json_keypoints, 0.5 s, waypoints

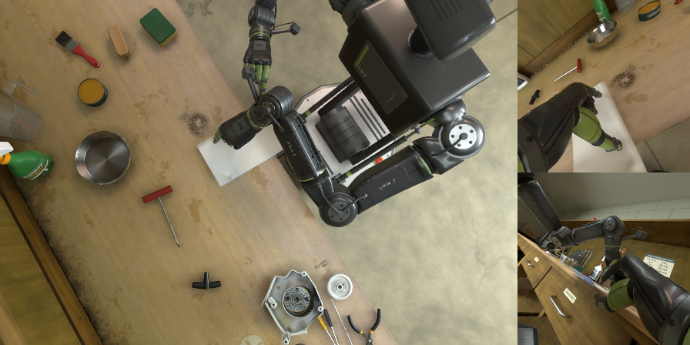R 323 -178 14, 50 73 -46, 27 38 89, 17, tips 15 25 125, 15 69 126, 7 44 75, -10 40 66, -21 39 60. L 458 -117 27, 0 -13 -99, -100 4 -1, 69, tips 18 9 123, 16 -104 124, 6 -44 75, -10 -40 66, -21 -39 60. Camera 534 141 1072, -7 -11 -99, -85 53 0
{"right": {"points": [262.6, -265.2, 69.2, 318.1, -184.7, -2.7, 328.1, -170.9, 29.7], "thumb": [15.1, 24.8, 124.8], "index": [15.2, 69.2, 125.9], "middle": [6.6, 43.6, 74.7], "ring": [-9.9, 40.0, 65.8], "little": [-21.3, 39.3, 60.0]}, "left": {"points": [457.6, -101.4, 145.8, 413.7, -114.9, 26.4, 502.2, -118.3, 27.1], "thumb": [17.6, 9.5, 123.0], "index": [15.7, -104.4, 124.2], "middle": [6.0, -43.8, 74.6], "ring": [-9.8, -40.2, 66.4], "little": [-21.5, -39.3, 59.9]}}

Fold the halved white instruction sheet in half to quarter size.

{"right": {"points": [263.2, -265.1, 69.8, 318.1, -184.7, -2.7, 328.2, -170.8, 29.7], "thumb": [15.3, 25.5, 123.9], "index": [15.3, 68.7, 126.0], "middle": [6.6, 43.7, 74.8], "little": [-21.1, 39.3, 59.5]}, "left": {"points": [479.5, -84.9, 158.5, 427.2, -69.7, 42.2, 495.5, -129.9, 39.3], "thumb": [16.3, 11.2, 123.0], "index": [15.7, -106.3, 124.0], "middle": [6.0, -44.0, 74.7], "ring": [-9.9, -40.5, 66.6], "little": [-21.3, -39.9, 60.8]}}
